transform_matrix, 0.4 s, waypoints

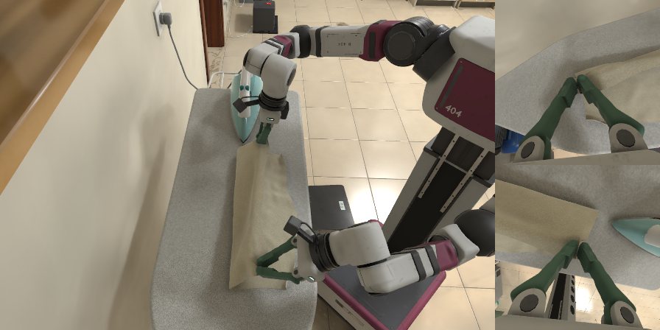R 361 -394 979, 12 -11 -99, -69 -72 0, 2. L 620 -121 980, 55 -59 -59, -72 -69 2, 2. Camera 858 89 1642, -45 -49 -75, -74 68 0
right matrix: 0.709 -0.695 0.121 0.361 -0.686 -0.719 -0.112 -0.394 0.164 -0.003 -0.986 0.979; gripper: 0.002
left matrix: 0.424 -0.721 0.548 0.620 -0.415 -0.693 -0.590 -0.121 0.805 0.023 -0.593 0.980; gripper: 0.002

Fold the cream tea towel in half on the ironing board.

right matrix: 0.708 -0.694 0.131 0.331 -0.685 -0.720 -0.112 -0.373 0.172 -0.010 -0.985 0.932; gripper: 0.000
left matrix: 0.442 -0.737 0.511 0.591 -0.440 -0.675 -0.593 -0.099 0.782 0.037 -0.622 0.933; gripper: 0.000
